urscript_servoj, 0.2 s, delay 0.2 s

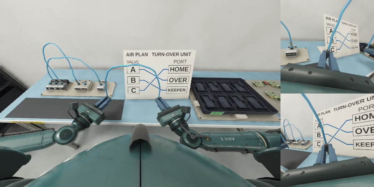R joints 41 55 -95 135 -53 -63 -82, 399 -94 122, 91 40 -5, 40 -92 1, 10. L joints 35 74 -85 135 116 43 115, 405 168 123, 87 -48 -7, -48 -87 -3, 10. Torso joints 420. Base. Head 0 48. Camera 108 0 496, 67 0 -74, 0 -100 0
servoj([0.7238, 0.9527, -1.6589, 2.3600, -0.9337, -1.0941, -1.4277]) # right
rq_move(231) # right
servoj([0.6190, 1.2833, -1.4887, 2.3479, 2.0207, 0.7491, 2.0093]) # left
rq_move(231) # left
set_torso([0.420])
set_base([0.000, 0.000, 0.0000])
set_head([0.0015, 0.8376])

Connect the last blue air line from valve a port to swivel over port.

servoj([0.7038, 0.8996, -1.6475, 2.3558, -0.9140, -1.1726, -1.4635]) # right
rq_move(254) # right
servoj([0.5998, 1.2386, -1.4885, 2.3503, 2.0504, 0.8261, 1.9810]) # left
rq_move(254) # left
